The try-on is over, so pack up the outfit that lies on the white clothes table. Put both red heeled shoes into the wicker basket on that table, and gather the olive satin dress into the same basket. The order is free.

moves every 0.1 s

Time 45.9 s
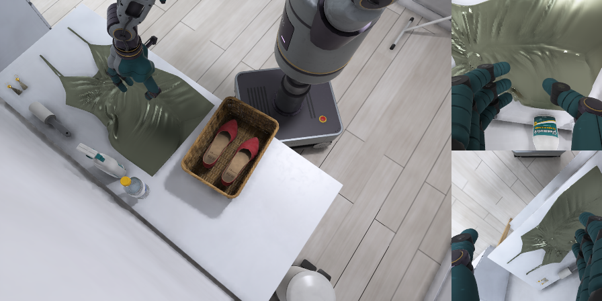C572 R442685474500600500512500401202t500381732i537616735m500616735r463616735e527544525 L422745394487599500580511441065t500548732i537455735m500455735r463455735e512574400

L458521529500502495500
L457520527500502496500
L460520525500503496500
L466522523500503496500
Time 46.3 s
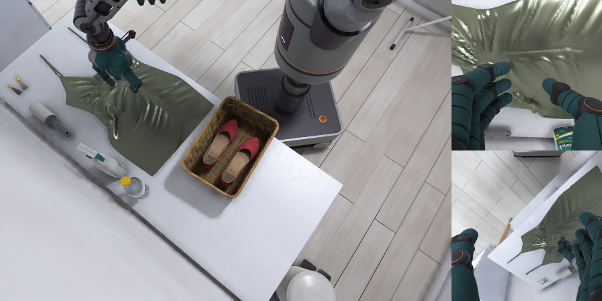C572 R442685474500600500512500401202t500381732i537616735m500616735r463616735e527544525 L404754407498600500579501438065t500548732i537455735m500455735r463455735e499597409

L471525520501502497500
L481533514
L490539506
L497535500
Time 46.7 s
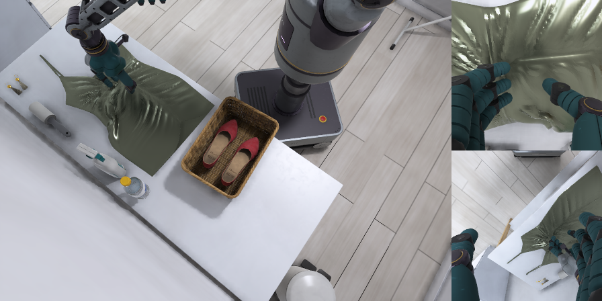C572 R442685474500600500512500401202t500381732i537616735m500616735r463616735e527544525 L397769412503600500578498437065t500548732i537455735m500455735r463455735e492622413

L500524498
L501516498500500503500
L502513499
L501507499
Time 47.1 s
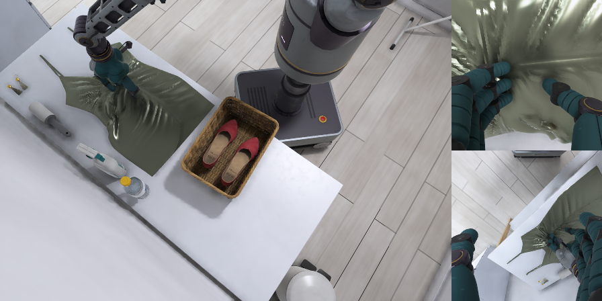C572 R442685474500600500512500401202t500381732i537616735m500616735r463616735e527544525 L397776413500600500578500437065t500548732i537455735m500455734r463456734e491628413

hold
L502501499
Li500499500m500499500
hold
Lr500499501
Lt500497500i500503500m500503500r500503500
Lt500495500i500505500m500504500r500505500
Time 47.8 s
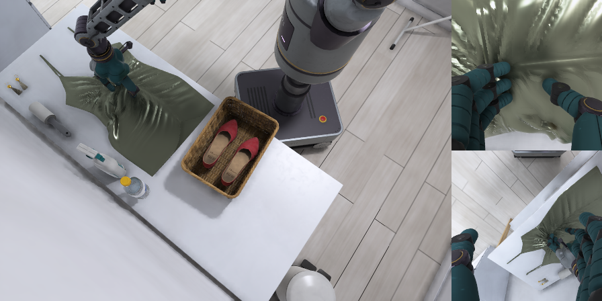C572 R442685474500600500512500401202t500381732i537616735m500616735r463616735e527544525 L397776412500600500578500437064t500548732i537455735m500455734r463456735e491627413

Lm500504500
Lt500495500i500505500m500504500r500505500
Lt500495500i500505500m500504500r500505500
Lt500495500i500505500m500504500r500505500
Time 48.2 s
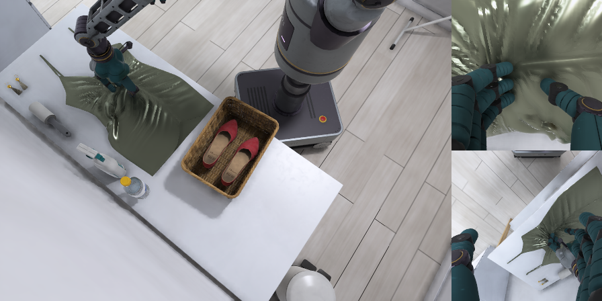C572 R442685474500600500512500401202t500381732i537616735m500616735r463616735e527544525 L397776412500600500578500437054t500543732i537461734m500460734r463461734e491627413

Lt500495500i500505500m500504500r500505500
Lt500495500i500505500m500504500r500504500
Lt500495500i500505500m500504500r500504500
Lt500495500i500505500m500504500r500504500
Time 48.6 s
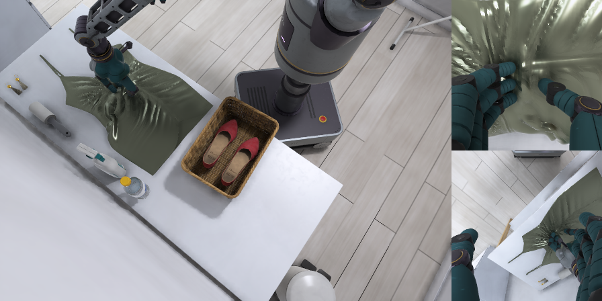C572 R442685474500600500512500401202t500381732i537616735m500616735r463616735e527544525 L397776412500600500578500437045t500538732i537467734m500465734r463466734e491627413

Lt500495500i500505500m500504500r500504500
Lt500495500i500505500m500504500r500504500
Lt500495500i500505500m500504500r500504500
Lt500495500i500505500m500504500r500504500
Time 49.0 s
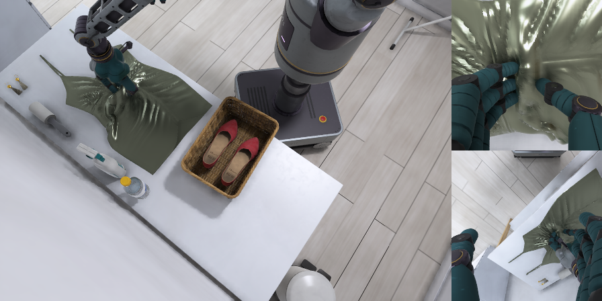C572 R442685474500600500512500401202t500381732i537616735m500616735r463616735e527544525 L397776412500600500578500437035t500533732i537472734m500470734r463471734e491627413

Lt500495500i500505500m500504500r500504500
Lt500495500i500505500m500504500r500504500
Lt500496500i500505500m500504500r500504500
Lt500496500i500505500r500504500
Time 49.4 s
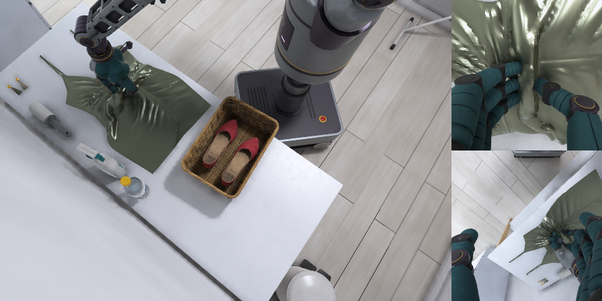C572 R442685474500600500512500401202t500381732i537616735m500616735r463616735e527544525 L397776412500600500578500437026t500528732i537478734m500474734r463475734e491627413

Lt500496500i500505500m500504500r500504500
Lt500496500i500505500r500504500
Lt500496500i500505500m500504500r500504500
Lt500496500i500505500r500504500
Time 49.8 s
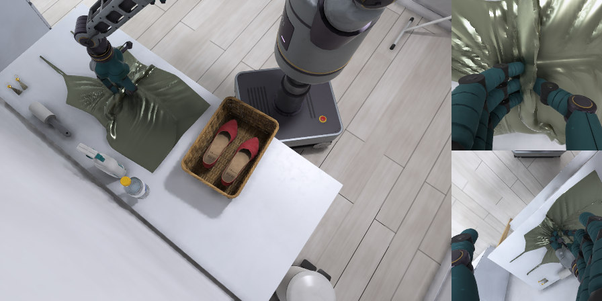C572 R442685474500600500512500401202t500381732i537616735m500616735r463616735e527544525 L397776412500600500578500437018t500524731i537483735m500478734r463480734e491627413

Lt500496500i500505500m500503500r500504500
Lt500496500i500505500m500503500r500504500
Lt500496500i500505500m500504500r500504500
Lt500496500i500505500r500504500
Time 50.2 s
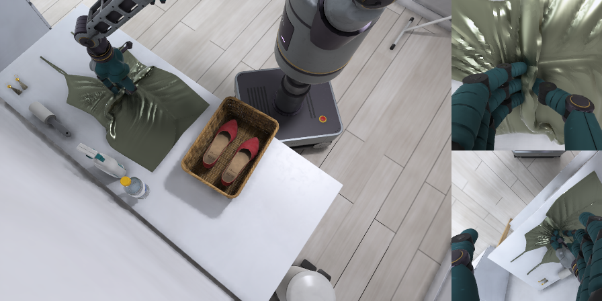C572 R442685474500600500512500401202t500381732i537616735m500616735r463616735e527544525 L397776412500600500578500437011t500520731i537489735m500482734r463484734e491627413

Lt500496500i500505500m500504500r500504500
Lt500496500i500505500m500504500r500504500
Lt500496500m500505500r500505500
Lt500501500m500506500r500505500
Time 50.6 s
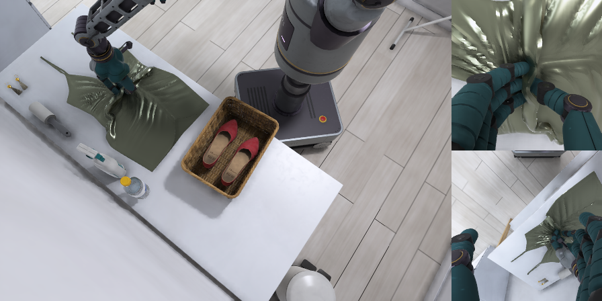C572 R442685474500600500512500401202t500381732i537616735m500616735r463616735e527544525 L397776412500600500578500437006t500518732i537493735m500483735r463489734e491627413

Lr500505500
Lm500501499r500505500
Lt500491497i500505498m500505497r500503498
Lt500481493i500509496m500509496r500506496
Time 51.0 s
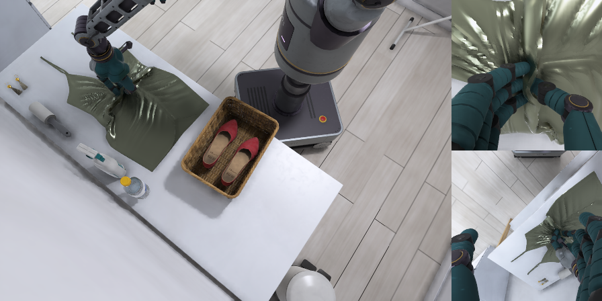C572 R442685474500600500512500401202t500381732i537616735m500616735r463616735e527544525 L397776412500600500578500437005t500518732i537495735m500485735r463494734e491627413

Lt500473488i500513494m500515494r500510494
Lt500477489
Li500507497
Lr500503499
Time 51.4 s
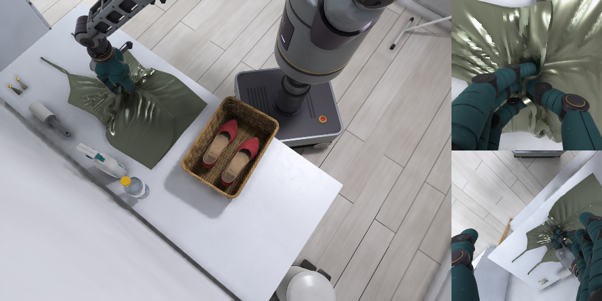C572 R442685474500600500512500401202t500381732i537616735m500616735r463616735e527544525 L397776412500600500578500437000t500511729i537506730m500483735r463502729e491627413

hold
L502499500
L503487499
L505472499i500501499
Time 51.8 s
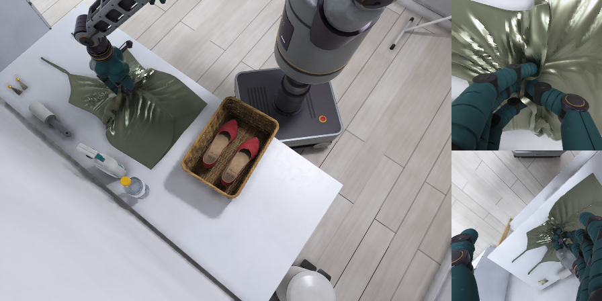C572 R441686474500600500512500401202t500381732i537616735m500616735r463616735e527544525 L397773412500600500578500437000t500509729i537507729m500482736r463503729e491625413

L507456497m500519493
L509448495
L508444495
L508446496
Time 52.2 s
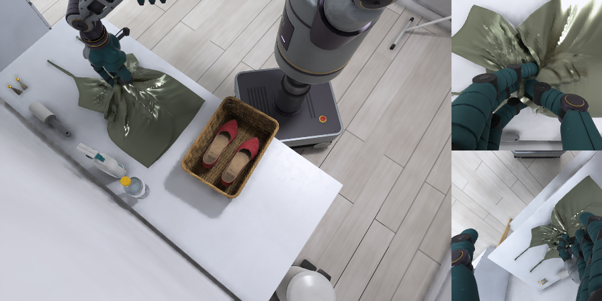C572 R442685474500600500512500401202t500381732i537616735m500616735r463616735e527544525 L400752410498600500578502437000t500508728i537508729m500481736r463503729e495606411

L506455497
L505466496e504490502
L503481497r500501500
hold
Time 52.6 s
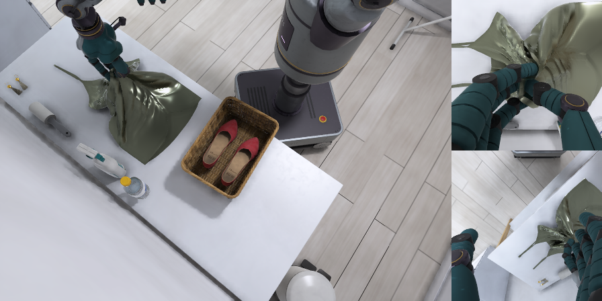C572 R442685474500600500512500401202t500381732i537616735m500616735r463616735e527545525 L402741409499600501578501437000t500508728i537508729m500481736r463503729e499596411

hold
L502499499
hold
hold
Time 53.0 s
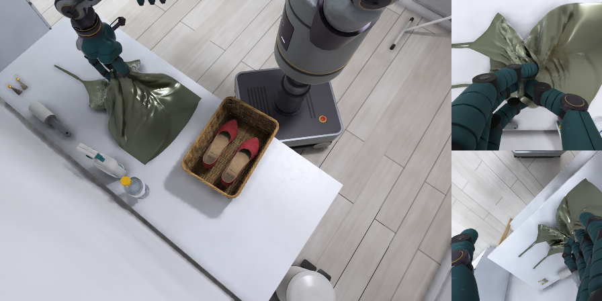C572 R442685474500600500512500401202t500381732i537616735m500616735r463616735e527545525 L402741409500600500578500437000t500508728i537508729m500481736r463503729e499596411

hold
hold
hold
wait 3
L506484496500500502500
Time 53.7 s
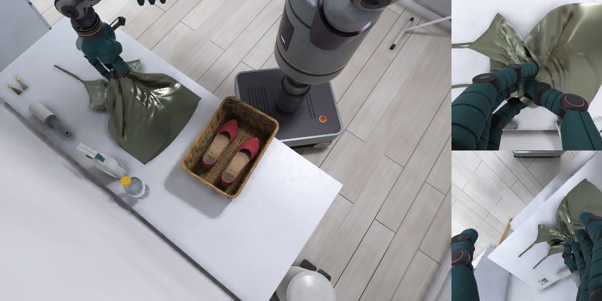C572 R442685474500600500512500401202t500381732i537616735m500616735r463616735e527545525 L402741409500600500578500437000t500508728i537508729m500481736r463503729e499596411

L512468492499500504500
L519453490499499505500
L523448489499499505500
L522446486498500505500
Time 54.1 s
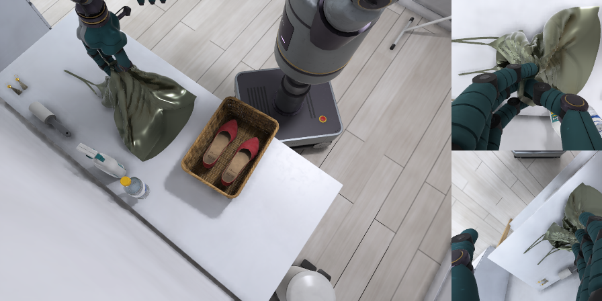C572 R442685474500600500512500401202t500381732i537616735m500616735r463616735e527545525 L409722404490600499578507438000t500508728i537508729m500481736r463503729e509576409

L521447484498499504500
L521447487499499504500m500521492
L522447488498499504500
L523445489498499504500t500484492
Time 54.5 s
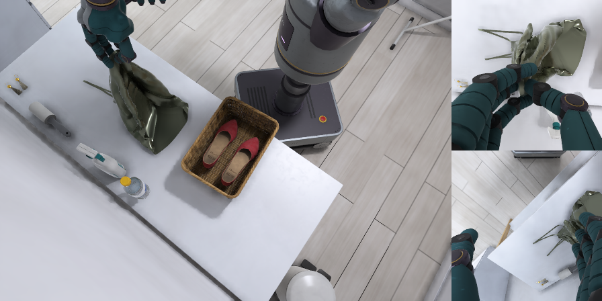C572 R442685474500600500512500401202t500381732i537616735m500616735r463616735e526545525 L417700399481598497578513439000t500507728i537508729m500480737r463504729e527555405

L523444490498500504500e536467499
L523445488498499504500
L523447488498499504500t500484492
L522447487498499503500
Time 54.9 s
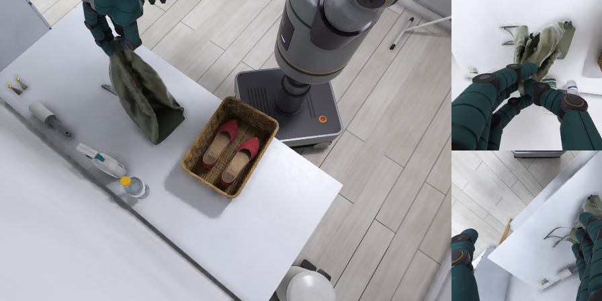C572 R442685474500600500512500401202t500381732i537616735m500616735r463616735e526545525 L427677394471596495577520439000t500507728i537508729m500480737r463504729e547539402

L522446488498499503500r500501500
L523445488498499504500
L524445489498499505500
L524445487498499505500
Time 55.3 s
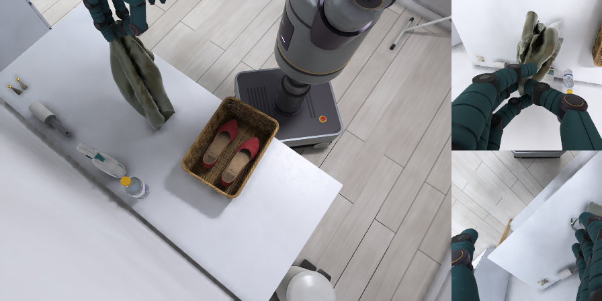C572 R442685474500600500512500401202t500381732i537616735m500616735r463616735e526545525 L436654389463593493575526439000t500507728i537508729m500480737r463505729e568530396

L523447486498499505500
L525451484497499505500
L527455483497498506500
L529456481497498505500
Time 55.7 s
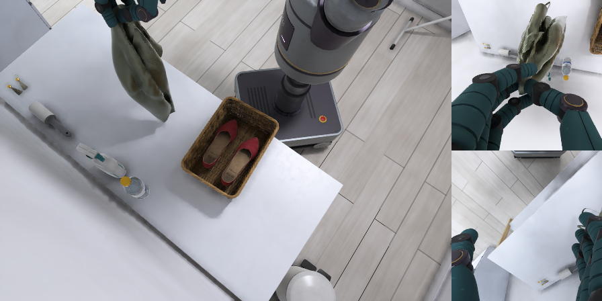C572 R442685474500600500512500401202t500381732i537616735m500616735r463616735e526545525 L444637382454588491573531439000t500506728i537508729m500480737r463505729e591526385

L531457479496498503500
L534461477494497501500
L538466476493496499500
L543474474492495497500
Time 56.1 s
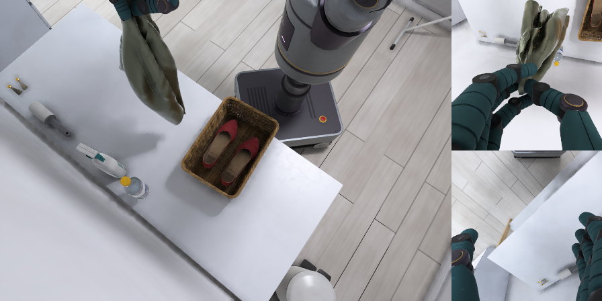C572 R442685474500600500512500401202t500381732i537616735m500616735r463616735e526545525 L461619371450585482574530440000t500506728i537508729m500480737r463505729e611529371

L548480472491495497500
L550486472491495497500e531514477
L549489473491494497500
L545491475492495497500
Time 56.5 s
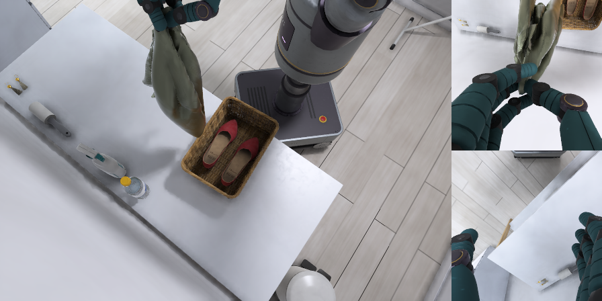C572 R442685474500600500512500401202t500381732i537616735m500616735r463616735e526545525 L481614358452582469578523441000t500506728i537508729m500480737r463505729e629537358

L541492477494496497500
L539492478
L537492479e524516487
L533492481
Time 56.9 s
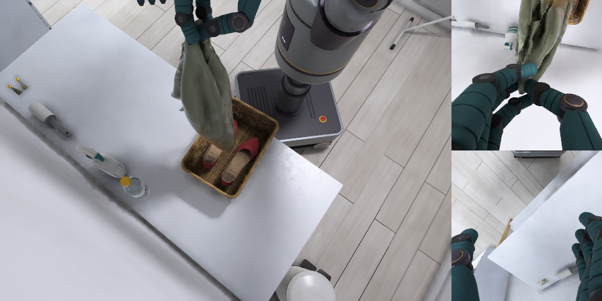C572 R442685474500600500512500401202t500381732i537616735m500616735r463616735e526545525 L497612348453581465579520442000t500506728i537508729m500479737r463505729e644545350

L529493483499498498500
L525493484
L523493485e512510495
L520494488
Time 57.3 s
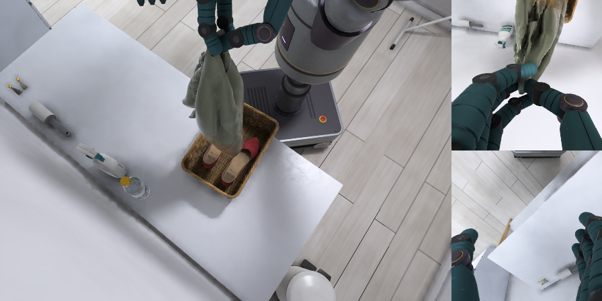C572 R442685474500600500512500401202t500381732i537616735m500616735r463616735e526545525 L507610341454582465579520442000t500506728i537508729m500479737r463505729e654553346

L518495490
L516495492
L514496494
L509497497
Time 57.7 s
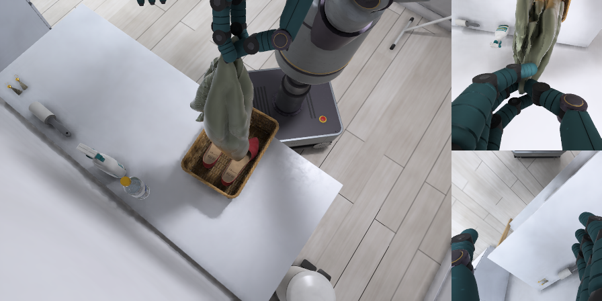C572 R442685474500600500512500401202t500381732i537616735m500616735r463616735e526545525 L513609337455582464580519443000t500506728i537508729m500479737r463505729e659557344

hold
hold
hold
hold
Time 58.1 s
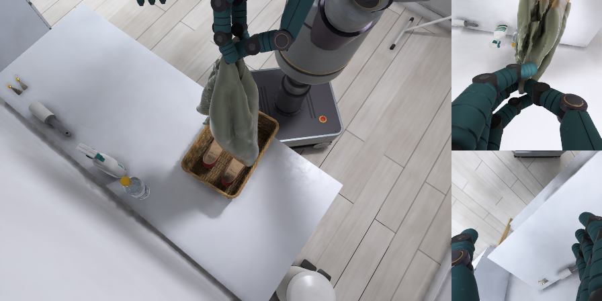C572 R442685474500600500512500401202t500381732i537616735m500616735r463616735e526545525 L513609337455582464580519443000t500506728i537508729m500479737r463505729e659557345

hold
L502498502
L503498502
L502498502
